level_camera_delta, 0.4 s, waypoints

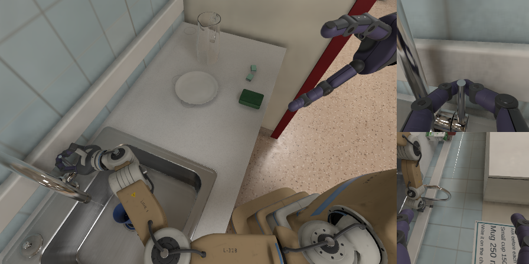R 155 208 208, -92 15 -36, -14 -99 -6, 126, tips 0 -74 146, 0 74 147. L -436 587 240, -95 26 15, 15 0 99, 0, tips 0 4 145, 0 -3 145. Camera 1636, -1 87 49, 100 1 0

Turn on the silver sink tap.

R500500500500500499500t500500500i500500500 L503500499500499500500t500482490i500528483
